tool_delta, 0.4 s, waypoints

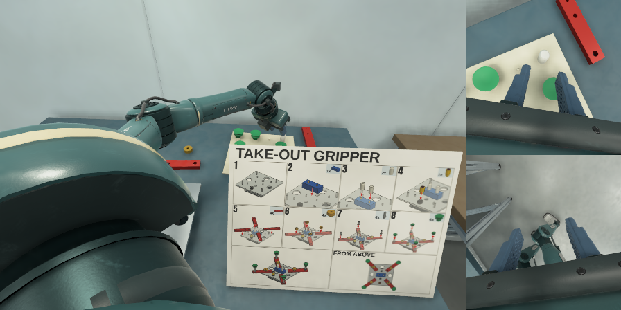R 485 357 -227, 0 100 0, -5 0 -100, 60. L 157 444 666, 41 82 41, 72 -1 -70, 36. Base. Head 50 40. Camera 524, 0 64 77, 100 0 0

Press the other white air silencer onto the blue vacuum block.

R500500500 L530502529513501484500
